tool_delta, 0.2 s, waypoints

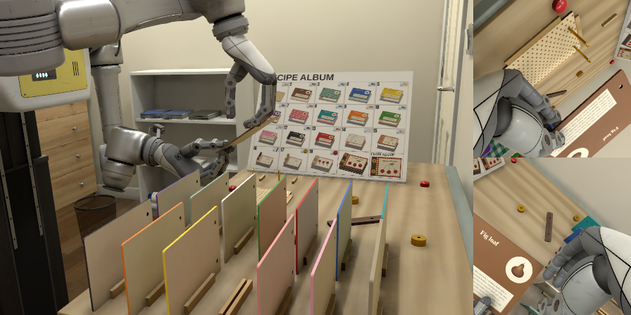R 5 129 814, -33 93 13, 90 35 -24, 24, tips 15 30 134, 25 72 135, 6 70 135, -12 71 131. L -32 212 889, 84 -44 -31, -44 -89 7, 0, tips 17 -41 134, 25 -56 136, 7 -55 134, -12 -52 132. Base. Camera 1198, -1 25 97, 100 4 0

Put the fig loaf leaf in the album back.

R457488519482498501499t500500500i500500500m500500500r500501500 L494488492519498499500t500485495i497511495m500501499r500503498 B500500500
